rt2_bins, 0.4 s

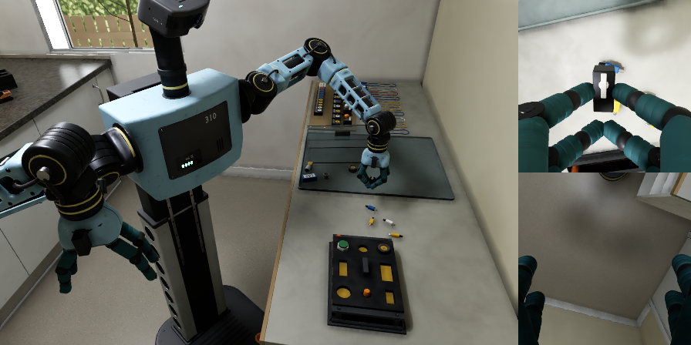R 329 -333 419, 0 0 -100, 57 82 0, 112, tips 19 -66 131, 19 66 131, -19 66 131, -19 -66 131. L 315 509 123, 0 1 -100, 91 42 0, 12, tips 19 13 130, 19 -15 131, -19 -7 128, -19 5 127. Base. Camera 800 -414 881, -61 54 -58, 69 72 -5

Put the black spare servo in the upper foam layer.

0 128 128 128 128 128 128 0 128 128 128 128 128 128 128 128 128 128 128 128 176 73 129 127 128 138 255 128 128 128 128 128 128 128 128 128 128 128 128 128 128 128
